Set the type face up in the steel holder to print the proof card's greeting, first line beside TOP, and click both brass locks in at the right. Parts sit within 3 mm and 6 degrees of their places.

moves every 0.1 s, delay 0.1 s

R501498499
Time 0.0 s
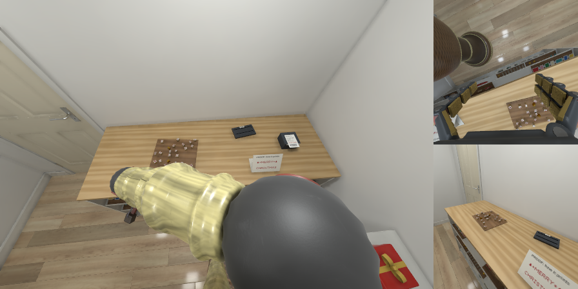C557 R439668284500600500404500527132e516537249

B501504500
B504514500
R499500499 B509526500
B513537500
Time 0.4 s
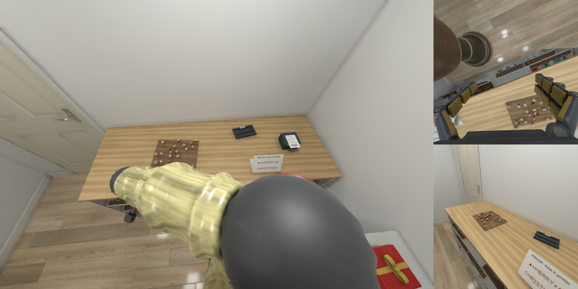C556 R437668285499600500404499527132e515537249

B515545500
B516550500
B517550500
B516546500
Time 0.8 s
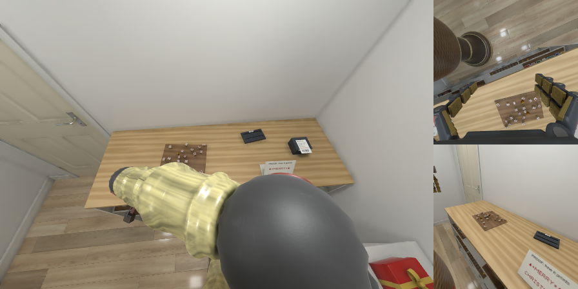C557 R438669284500600500404500527132e518537247

R505496497 B512538500
B508527500
B505514500
hold
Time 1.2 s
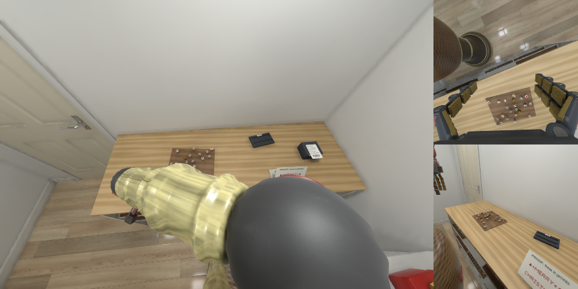C557 R440668283500600500404500527132e520536246

hold
hold
hold
R498500503
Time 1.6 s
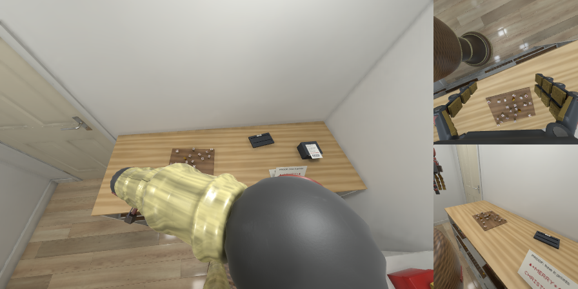C557 R439668284500600500404500527132e516537249

R501499507
R504498518500499500500
R507498531500497500500
R508498546500496500500
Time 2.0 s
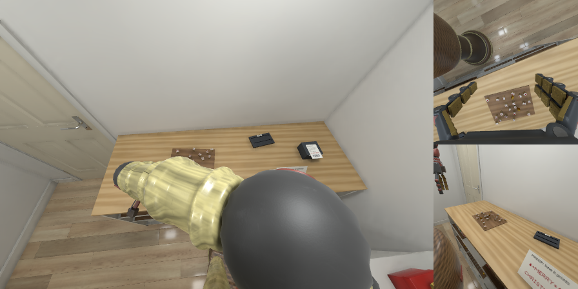C557 R440668290500600500403500525132e516537250

R508498557500496500500
R508499563501496500500
R509499565501496500500
R509499564501495500500
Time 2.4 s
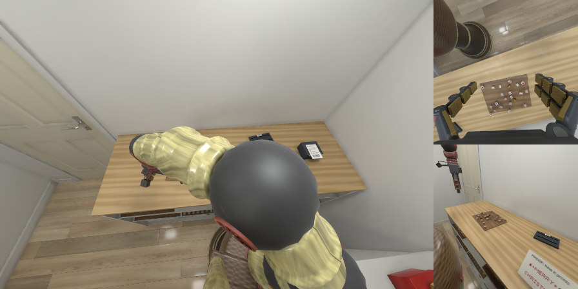C557 R443668315500600499402500519132e513540260

R509498563502495500500
R509498563502496500500
R509498564502496500500
R509499564501495500500
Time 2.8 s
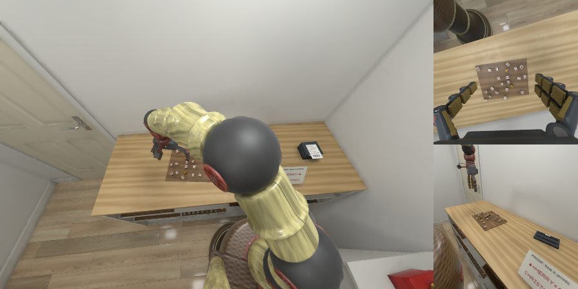C557 R447668343500600499401500513132e510546274

R509499563501495500500
R508503559502496500500
R507507552502497500500
R506513537502497500500
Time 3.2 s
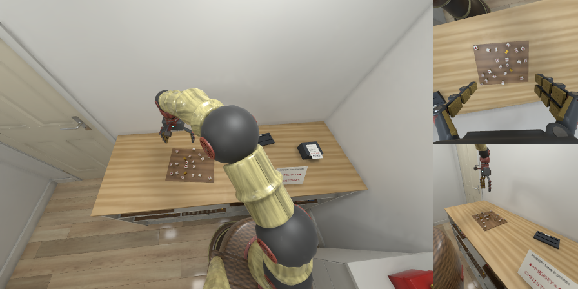C557 R450669369500600499400500506132e508555290

R504517522
R502517509
R501514501
R500509499501500500500
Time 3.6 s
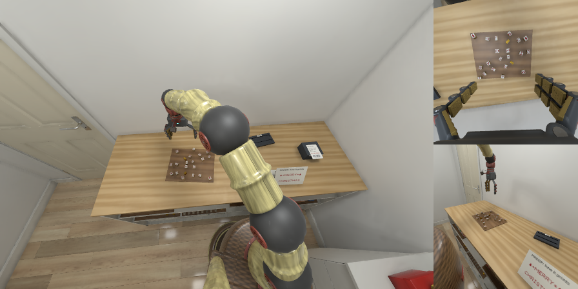C557 R451677378500600499400500504132e506563298

R501504498
R501500499
hold
hold
hold
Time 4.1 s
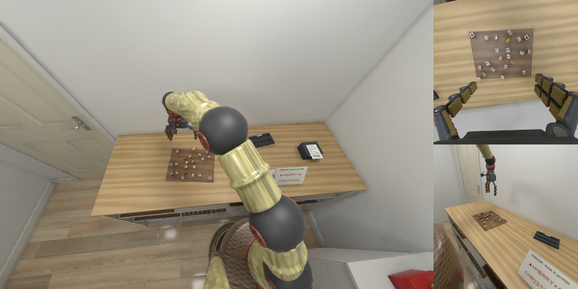C557 R451679378500600500400500504132e505564299

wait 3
R501497497
hold
R501497497
hold
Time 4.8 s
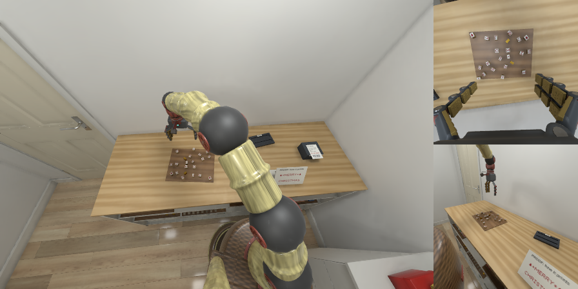C557 R451679378500600500400500504132e506564299

hold
R502499497500501500460
R504500495500503500460
R509504490500507500460
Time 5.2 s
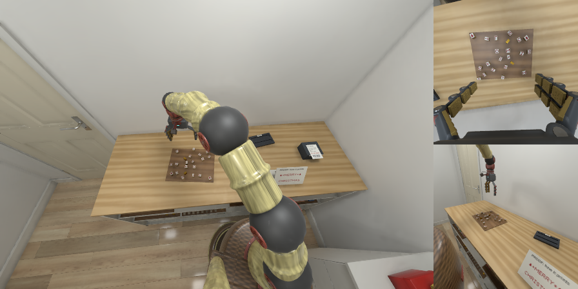C557 R452679377500600500400500505132e506564299

R515509484500512500500
R521517477500518500460
R525525472500522500460
R526534470500524500460
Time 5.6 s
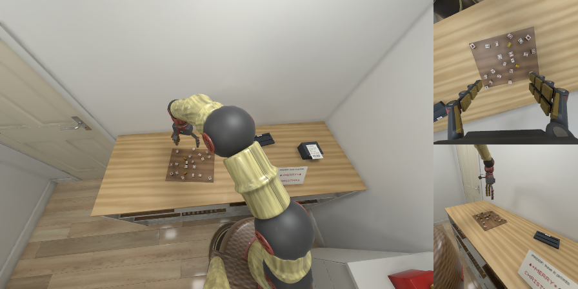C557 R458686370500600500404500526108e508561296

R527540469500524500460
R527545469500524499460
R527546469500525499460
R527545469500525500460
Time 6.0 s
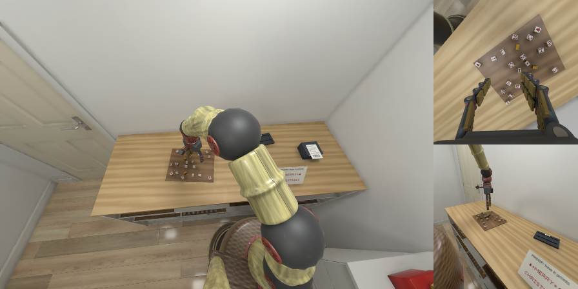C557 R469704358500600500420501559071e510561294

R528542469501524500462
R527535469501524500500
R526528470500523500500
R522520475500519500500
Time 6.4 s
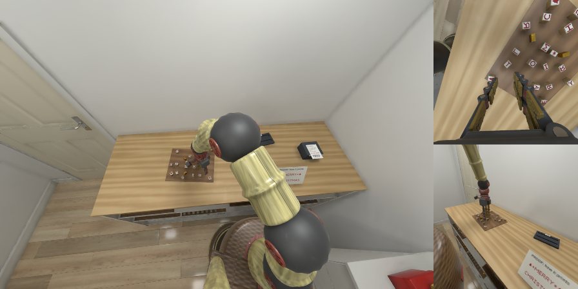C557 R481722345500600500447500585034e511565295

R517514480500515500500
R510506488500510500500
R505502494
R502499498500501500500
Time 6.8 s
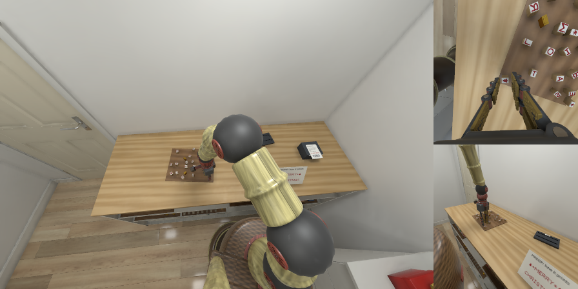C557 R487728338500600500464500593028e513566296

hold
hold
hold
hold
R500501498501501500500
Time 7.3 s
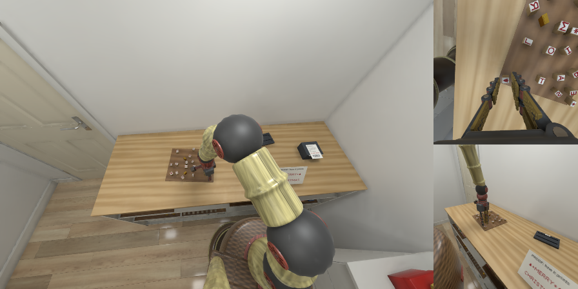C557 R487728338500600500465500594028e513566296

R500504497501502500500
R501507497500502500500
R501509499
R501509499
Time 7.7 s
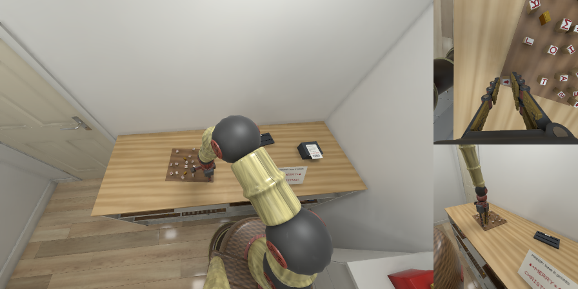C557 R487731338500600500467500594028e512568296

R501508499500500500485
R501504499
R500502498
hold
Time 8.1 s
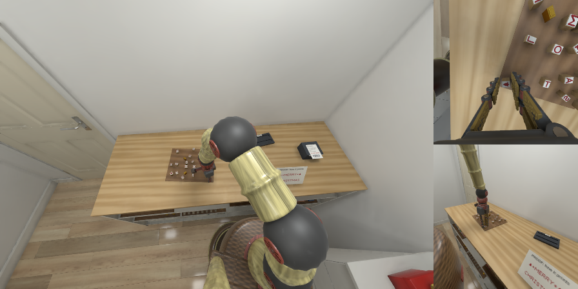C557 R487734338500600500467500594028e511571298

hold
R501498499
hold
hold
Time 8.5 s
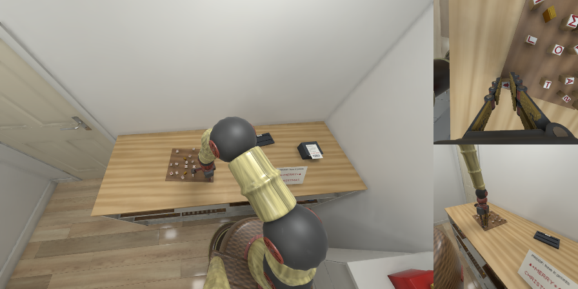C557 R487735338500600500467500594019e511571298

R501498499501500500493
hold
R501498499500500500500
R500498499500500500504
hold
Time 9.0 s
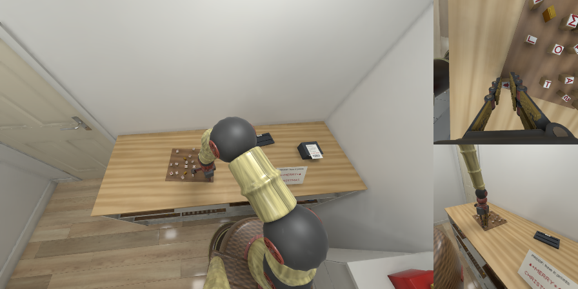C557 R487735338500600500467500594019e511571298

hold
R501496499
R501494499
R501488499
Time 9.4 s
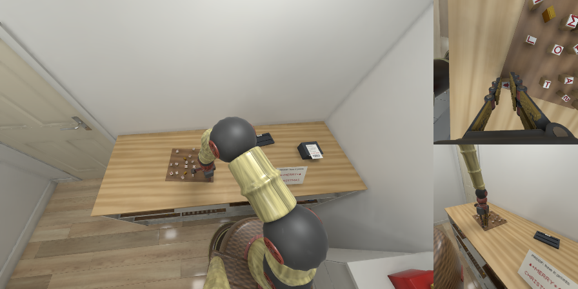C557 R487734338500600500467500594019e511571298

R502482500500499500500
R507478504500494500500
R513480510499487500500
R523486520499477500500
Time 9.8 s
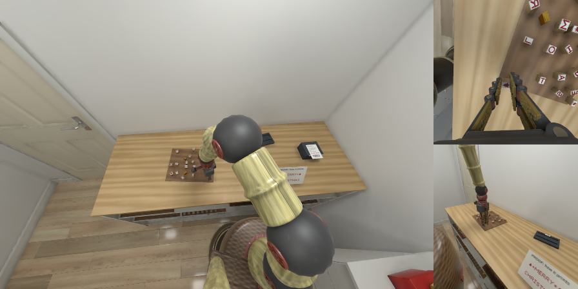C557 R488728339500600501463499593019e514566296

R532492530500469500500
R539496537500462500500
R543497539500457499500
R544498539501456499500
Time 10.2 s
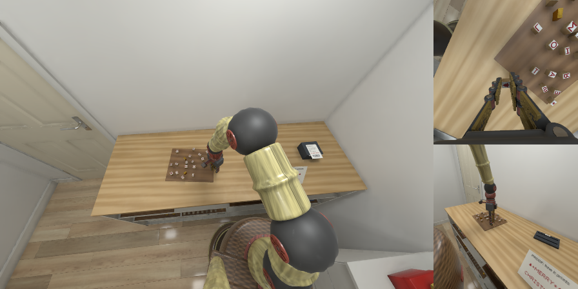C557 R500724351499600500427500569019e522566301

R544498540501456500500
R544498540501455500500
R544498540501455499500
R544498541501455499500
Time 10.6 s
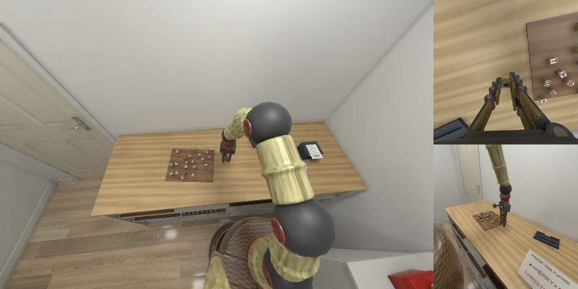C557 R519724368499600499400499509019e533570309

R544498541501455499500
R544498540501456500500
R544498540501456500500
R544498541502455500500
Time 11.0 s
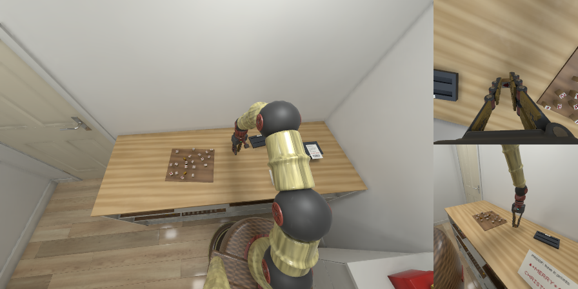C557 R538724386500600499416499446019e544576317

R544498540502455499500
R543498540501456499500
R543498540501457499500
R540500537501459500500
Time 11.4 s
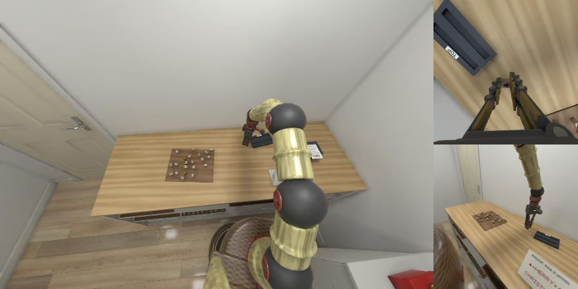C557 R557724404500600499467499406019e554585325

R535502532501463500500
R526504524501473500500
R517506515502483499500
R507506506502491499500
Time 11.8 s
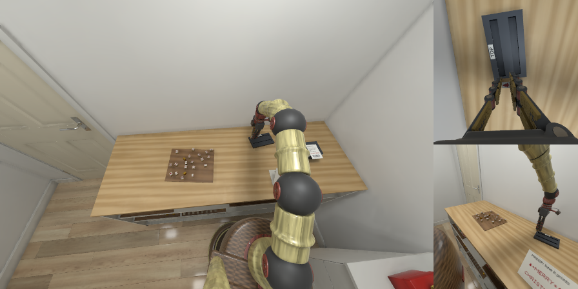C557 R571726418500600499519499402019e562597331

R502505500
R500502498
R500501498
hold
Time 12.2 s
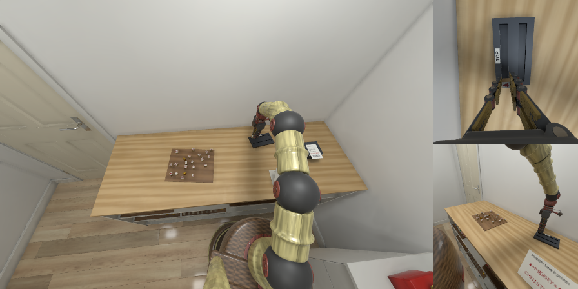C557 R574729420501600500527500404019e563600332

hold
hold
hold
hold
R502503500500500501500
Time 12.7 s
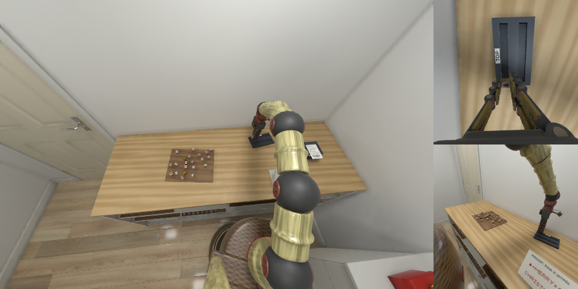C557 R573729420501600500527500404019e562600332

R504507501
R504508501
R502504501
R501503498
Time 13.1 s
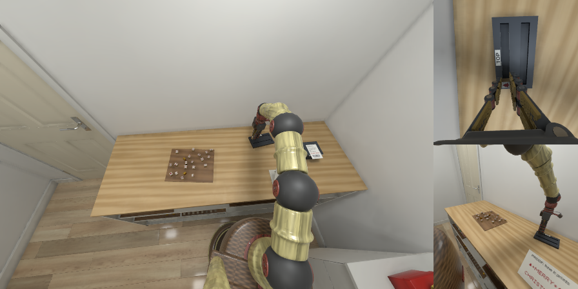C557 R574732421500600500527500404019e563603333

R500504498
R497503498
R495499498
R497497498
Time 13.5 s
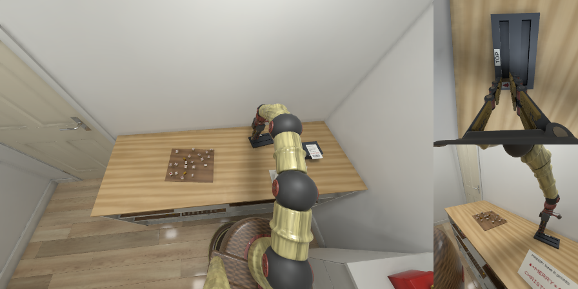C557 R574734420500600500527500404019e563605333

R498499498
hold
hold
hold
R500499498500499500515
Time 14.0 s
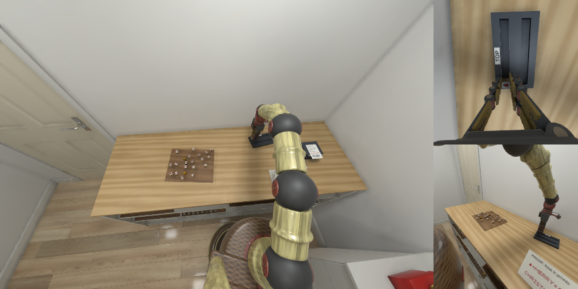C557 R573734420500600500527500404019e562604333

R500499498500499500509
hold
hold
hold
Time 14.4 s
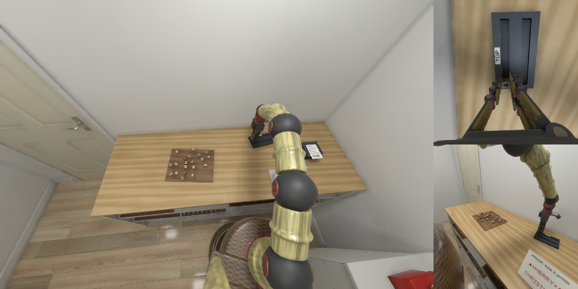C557 R573734420500600500528500404019e562604333

hold
hold
hold
R501497499
R500496499
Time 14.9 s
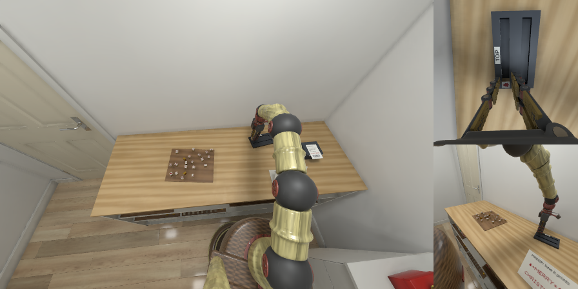C557 R573734420500600500528500404028e563604333

R500493499
R500488498
R496484497500498500500
R488483494500494500500
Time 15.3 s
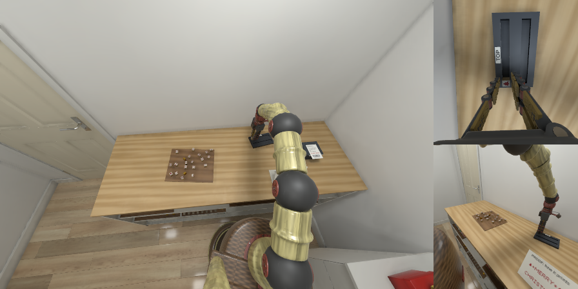C557 R573732420500600500528500404028e562603333

R474486490500487500500
R459491486500480500500
R447495482500475500500
R439497479500471500500
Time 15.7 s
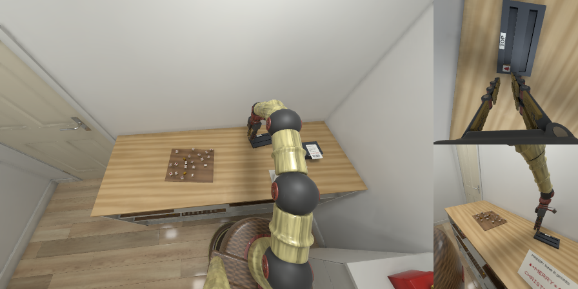C557 R562727417500600500545500411028e556596330

R436498478499469501500
R435498478499468501500
R435498478500468501500
R435498478500468501500
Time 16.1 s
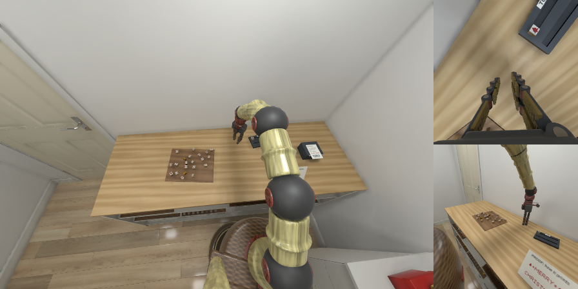C557 R535727408500600500580500440028e542590327

R436499478500469501500
R437500479500469501500
R444500481500472500500
R455500484499478500500
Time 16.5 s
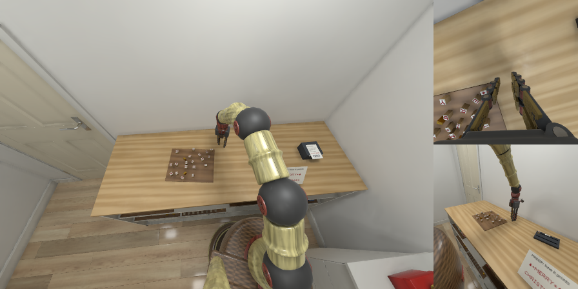C557 R507727400500600501599500483028e527587323

R469499489499485501500
R484499494500492502500
R495498497500496501500
R500498498
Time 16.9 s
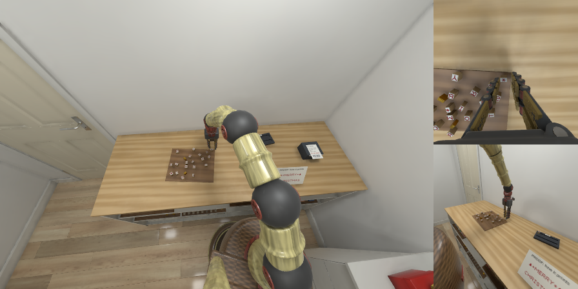C557 R492728395501600500600499508028e519588321

R500498499
hold
hold
hold
